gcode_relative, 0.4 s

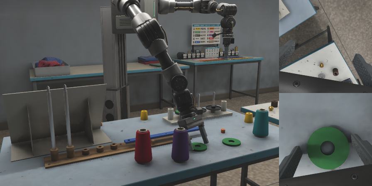R 510 -516 17, 40 -22 -89, -49 -87 0, 94. L 573 263 328, 0 0 -100, 0 100 0, 110. Camera 649 -1589 485, -34 91 -22, 94 35 -2

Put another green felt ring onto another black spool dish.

T1 G91 G1 X0.0 Y0.0 Z0.0 A0.0 B0.0 C0.0 S88.7
